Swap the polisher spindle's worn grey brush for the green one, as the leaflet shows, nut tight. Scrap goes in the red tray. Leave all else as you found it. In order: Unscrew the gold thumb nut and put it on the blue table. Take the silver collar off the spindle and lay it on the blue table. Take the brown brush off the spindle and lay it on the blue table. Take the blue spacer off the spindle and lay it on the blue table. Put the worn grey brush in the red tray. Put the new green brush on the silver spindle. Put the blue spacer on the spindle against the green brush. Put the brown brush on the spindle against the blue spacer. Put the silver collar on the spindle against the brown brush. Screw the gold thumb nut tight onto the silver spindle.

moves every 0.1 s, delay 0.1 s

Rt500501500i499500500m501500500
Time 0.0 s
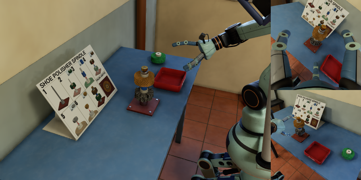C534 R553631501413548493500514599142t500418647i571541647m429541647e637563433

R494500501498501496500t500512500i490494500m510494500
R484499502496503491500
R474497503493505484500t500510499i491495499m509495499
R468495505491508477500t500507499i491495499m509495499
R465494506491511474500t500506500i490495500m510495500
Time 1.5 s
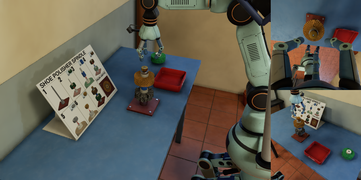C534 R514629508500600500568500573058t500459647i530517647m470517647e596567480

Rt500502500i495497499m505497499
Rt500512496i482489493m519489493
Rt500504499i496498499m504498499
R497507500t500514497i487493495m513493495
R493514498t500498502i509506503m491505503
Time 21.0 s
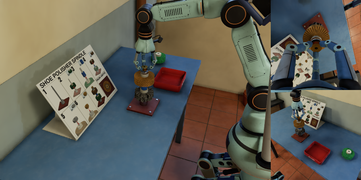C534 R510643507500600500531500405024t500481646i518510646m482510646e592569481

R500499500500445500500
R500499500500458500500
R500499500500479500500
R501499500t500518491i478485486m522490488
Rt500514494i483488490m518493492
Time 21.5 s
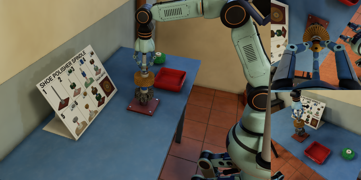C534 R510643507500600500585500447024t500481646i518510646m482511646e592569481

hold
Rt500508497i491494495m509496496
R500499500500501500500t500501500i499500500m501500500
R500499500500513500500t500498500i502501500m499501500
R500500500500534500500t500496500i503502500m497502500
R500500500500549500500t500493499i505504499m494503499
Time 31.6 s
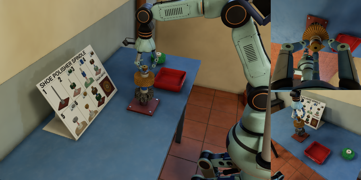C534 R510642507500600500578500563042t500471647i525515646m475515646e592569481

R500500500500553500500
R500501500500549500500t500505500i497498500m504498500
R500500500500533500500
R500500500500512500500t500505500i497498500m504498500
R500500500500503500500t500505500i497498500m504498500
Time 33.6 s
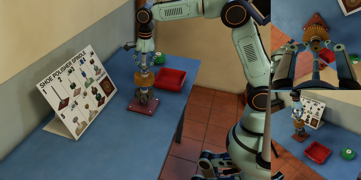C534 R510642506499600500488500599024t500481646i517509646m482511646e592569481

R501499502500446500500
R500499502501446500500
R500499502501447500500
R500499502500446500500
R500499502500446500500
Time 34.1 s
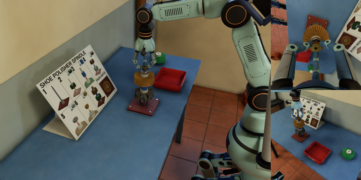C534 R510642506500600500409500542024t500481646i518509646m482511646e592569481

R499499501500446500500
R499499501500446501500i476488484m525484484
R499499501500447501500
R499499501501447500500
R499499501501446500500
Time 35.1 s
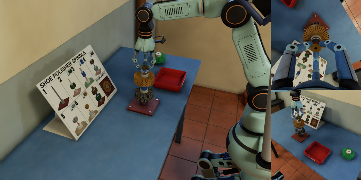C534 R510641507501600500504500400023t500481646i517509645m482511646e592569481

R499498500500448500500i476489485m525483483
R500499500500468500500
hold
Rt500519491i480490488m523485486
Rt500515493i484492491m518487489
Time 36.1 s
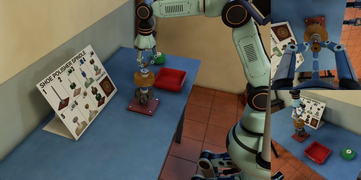C534 R510637505500600500551500414024t500481646i517510645m481510646e593568480

R511506469500506500500t500517492i482490490m522486487
R514517460500509500500t500519491i480489488m525485485
R515525458500511500500t500521489i478487486m527483483
R514531459499512500500
R513535461499513500500
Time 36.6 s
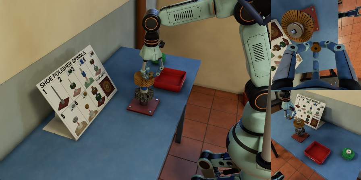C534 R517647485500600501535500406024t500482646i517510645m481511646e601564475

R512537464499513500500
R511541467499513500500
R509544472500512500500
R508549476500512500500
R506549482499512500500
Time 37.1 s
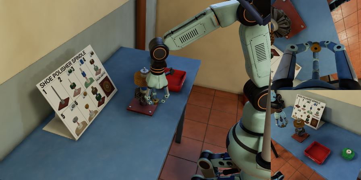C534 R523671468500600501512501401023t500482646i516509645m481511646e598565472

R504549488499511500500
R502548491499509501500
R501538495500506501500
R500527498500503500500
R499519499
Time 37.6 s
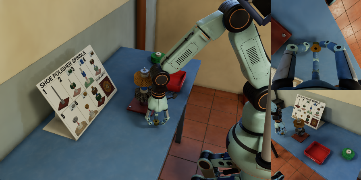C534 R524693463500600500497500400023t500482646i516509645m481511646e586571471

R499513500t499516493i483491491m521487488
R500507500t500505498i494497497m508495497
Rt500499500i501500500m499500500
Rt500497500i503501500m497501500
Rt500495500i504502500m496502500
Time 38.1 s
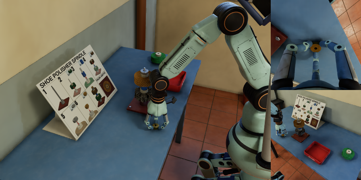C534 R524697463500600500497500400028t500479647i519510646m479512647e584572471

Rt500488499i510506500m491505499
Rt500490500i508505501m494504500
Rt500494500i505503501m497502500
Rt500499500
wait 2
R500489501t500496500i504503500m497502500
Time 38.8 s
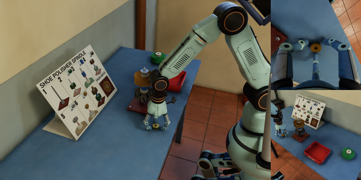C534 R524697463500600500497500400047t500469646i527515646m473516646e584572471

R500476501500502500500
R500464502500511500500i503502500m497502500
R498456504500522500500
R498453506500529500500
R499455507500532500500
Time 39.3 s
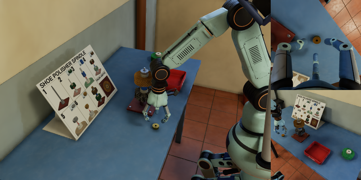C534 R523679465500600500475500403055t500465646i531518647m469518647e596566472

R498458509500533500500
R497460511500534499500
R495463514500534499500
R493465517500534500500
R493466520500534500500
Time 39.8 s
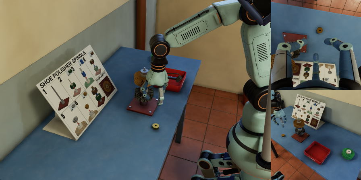C534 R521657471500600500422500438055t500465646i531518647m469518647e603563473

R493469521500534500500
R492472524500534500500
R492475527500533500500
R491478530500533500500
R490480534500534500500
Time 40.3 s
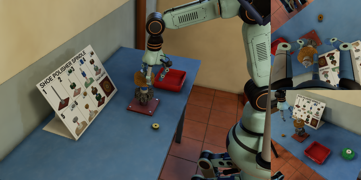C534 R517641484499600500400499498055t500465646i531518647m469518647e602564475

R487484539500533500500
R485490542500532500500
R487501538500527500500
R491512528501518500500
R496520515501510500500
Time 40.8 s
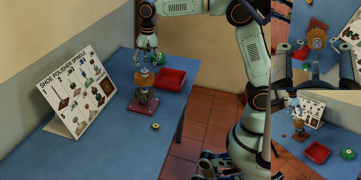C534 R511637505499600499414500552055t500465646i531518647m469518647e593568480

R500524504
R501522500
R501516500t500504500i496498500m504498500
R500508500
R500502500t500504500i496498500m504498500
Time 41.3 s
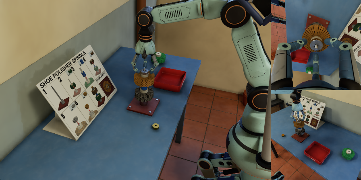C534 R510647507500600500417500556051t500467646i529517647m471517647e592569481

Rt500504500i496498500m504498500
Rt500504500i496498500m504498500
Rt500504500i496497500m504498500
Rt500504500i496497500m504497500
Rt500504500i501500500m504497500
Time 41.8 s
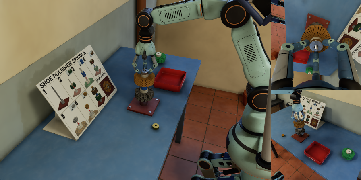C534 R510647507499600500417500556039t500473646i524514647m477514646e592569481

Rt500499500i501500500m504497500
Rt500501500i497498499m501499500
Rt500508497i487492495m509495496
Rt500515494i480489491m517491491
Rm517490491
R500499500i481489491m517490491
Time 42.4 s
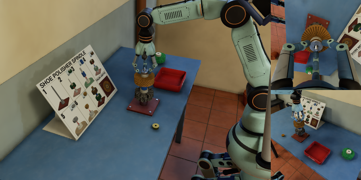C534 R510647507499600500417500556034t500475646i523514646m480511646e592569481

R500493500
R500486500t500514494
R500482500t500513495i482489492m516491492
R501481500t500514494i481488491m517491491
R505482501t500516493i479487489m520489489
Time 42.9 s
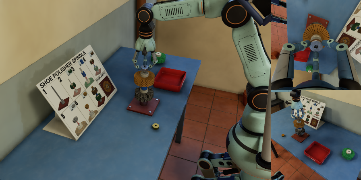C534 R510640507499600500417500556034t500475646i523514646m480511646e593568481

R511484501t500518493i477486488m522488488
R527495502t500519492i475485487
R542507504m522487488
R547519505
R543528504
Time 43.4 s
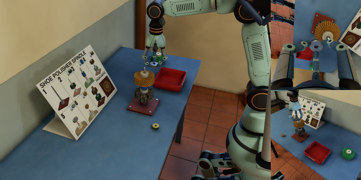C534 R527641509499600500417499556033t500475646i523513646m480511646e607562477

R537536504
R532541503
R526546503
R520548502
R515550503
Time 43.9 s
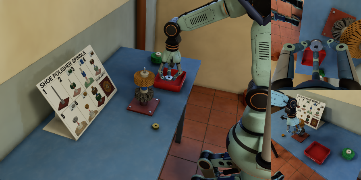C534 R543664510499600500417500556033t500475646i523514646m480511646e612561476

R512551503
R508551502
R505551500
R503541499
R502530499
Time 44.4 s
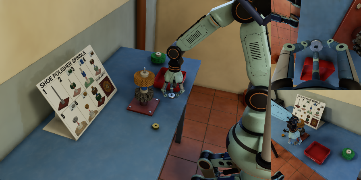C534 R547691511500600499417500556033t500475646i523514646m480511646e600566482

R501520500
R501515500t500514494i481488491m517491492
R500508500t500505499i493496498m506497498
Rt500499500i501500500m499500500
Rt500497500i502501500m497501500
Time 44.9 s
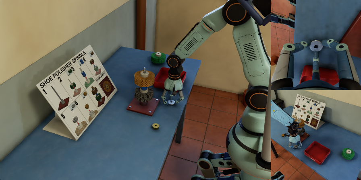C534 R547698511500600500417500556035t500474647i523514647m480512646e596568484

Rt500495500i504502500m496502500
Rt500490500i508504500m490506500
Rt500493500i506503500m492505500
hold
Ri500500499
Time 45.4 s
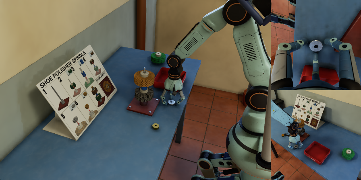C534 R547698511499600500417500556055t500465646i531518647m470517646e596568484

hold
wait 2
R500489500t500488500i511506500m489506500
R499477501t500476500i521512500m479512500
R499465500502500502500t500472500i525515500m475515500
R499456498503500504500
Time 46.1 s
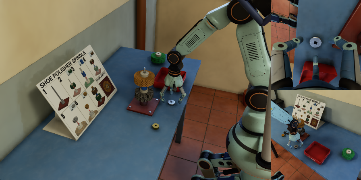C534 R546688511498600501417498556097t500442647i548528647m451528647e603564481

R499451497504500506500
R498450497504500507500
R496450496505500507500
R494450496506500508500i501500500
R490449496506500509500
